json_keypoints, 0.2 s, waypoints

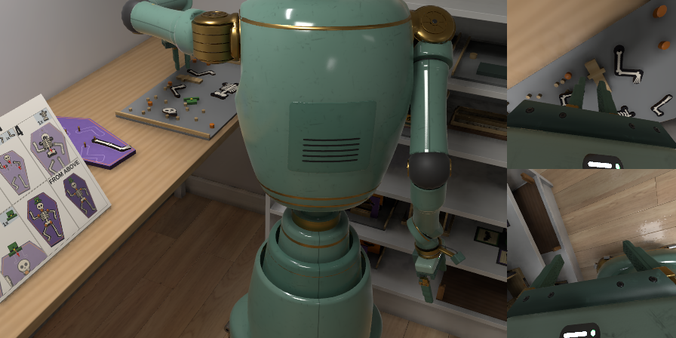R -29 -339 468, 0 -29 -96, -84 52 -16, 110. L 597 373 844, -1 0 -100, 36 -93 0, 23. Base. Camera -1196 189 1648, 83 -2 -56, -3 -100 0
{"right": {"points": [-28.9, -304.2, 583.0, 25.5, -373.2, 478.5, -83.7, -305.7, 458.0]}, "left": {"points": [597.2, 373.3, 963.6, 604.1, 353.0, 843.6, 588.9, 393.1, 843.6]}, "base": [0.0, 0.0, 0.000]}

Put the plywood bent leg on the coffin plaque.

{"right": {"points": [-30.1, -304.4, 583.2, 24.5, -373.6, 479.0, -84.2, -305.5, 457.9]}, "left": {"points": [636.1, 361.5, 963.6, 648.4, 344.3, 843.6, 624.0, 379.6, 843.7]}, "base": [0.0, -0.1, -0.001]}
